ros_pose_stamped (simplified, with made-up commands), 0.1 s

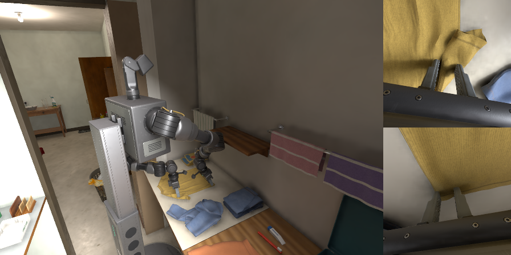R 512 -74 21, 41 -10 -91, 24 97 0, 26. L 261 -8 22, 7 -16 -98, -48 -87 11, 30. Base. Camera -330 -919 874, 60 73 -33, 76 -64 -5
right_pose: {position: {x: 0.5119, y: -0.0739, z: 0.0212}, orientation: {x: 0.120, y: 0.970, z: -0.025, w: 0.212}}
right_gripper: {position: 0.0260}
left_pose: {position: {x: 0.2605, y: -0.0077, z: 0.0219}, orientation: {x: 0.966, y: -0.245, z: 0.052, w: 0.069}}
left_gripper: {position: 0.0304}
base: {forward: 0.0000, left: 0.0000, turn_left: 0.000}

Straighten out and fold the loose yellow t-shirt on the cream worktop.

right_pose: {position: {x: 0.5119, y: -0.0739, z: 0.0160}, orientation: {x: 0.119, y: 0.969, z: -0.026, w: 0.217}}
left_pose: {position: {x: 0.2575, y: -0.0120, z: 0.0218}, orientation: {x: 0.965, y: -0.245, z: 0.052, w: 0.069}}
